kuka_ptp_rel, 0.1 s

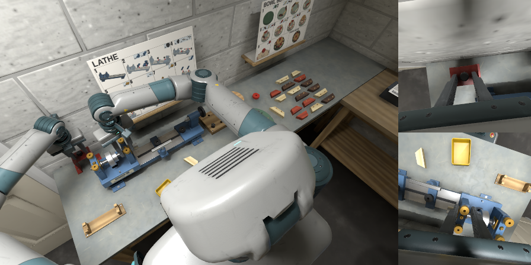R joints 83 6 -83 93 -97 97 78, 560 79 197, 0 0 -100, -15 99 0, 35. L joints 79 39 -88 87 72 -76 51, 724 259 107, 21 0 -98, 3 -100 0, 41. Torso joints 806. Base. Camera 49 83 926, 47 -34 -82, -57 -82 1

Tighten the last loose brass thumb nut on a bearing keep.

R: PTP_REL {A1 0.33, A2 0.03, A3 -0.42, A4 0.07, A5 0.31, A6 -0.40, A7 -11.12}
